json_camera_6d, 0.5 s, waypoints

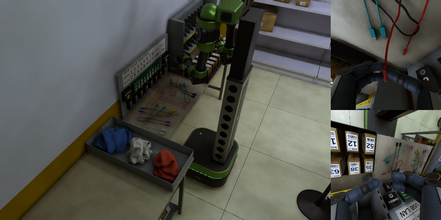R 315 -533 2360, -31 90 32, -20 26 -94, 22, tips 0 -20 130, 12 19 130, -12 19 130. L 113 -338 2418, 13 41 90, -99 0 14, 4, tips 0 10 127, 12 -11 130, -12 -10 131. Base. Camera 1490, 1 -74 -67
{"right": {"position": [0.315, -0.533, 2.360], "rotation": [0.928, 0.361, -0.097, -0.200, 0.263, -0.944], "gripper": 0.022, "thumb": [0.000, -0.020, 0.130], "index": [0.012, 0.019, 0.130], "middle": [-0.012, 0.019, 0.130]}, "left": {"position": [0.113, -0.338, 2.418], "rotation": [-0.054, 0.910, -0.411, -0.990, 0.003, 0.138], "gripper": 0.004, "thumb": [0.000, 0.010, 0.127], "index": [0.012, -0.011, 0.130], "middle": [-0.012, -0.010, 0.131]}, "base": [0.000, 0.000, 0.000]}

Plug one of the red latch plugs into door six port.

{"right": {"position": [0.314, -0.533, 2.361], "rotation": [0.928, 0.360, -0.097, -0.201, 0.263, -0.944], "gripper": 0.022, "thumb": [0.000, -0.021, 0.130], "index": [0.012, 0.019, 0.130], "middle": [-0.012, 0.019, 0.130]}, "left": {"position": [0.149, -0.436, 2.309], "rotation": [-0.019, 0.997, -0.068, -0.921, 0.009, 0.389], "gripper": 0.000, "thumb": [0.000, 0.002, 0.122], "index": [0.012, -0.003, 0.126], "middle": [-0.012, -0.002, 0.126]}, "base": [0.000, 0.000, 0.000]}
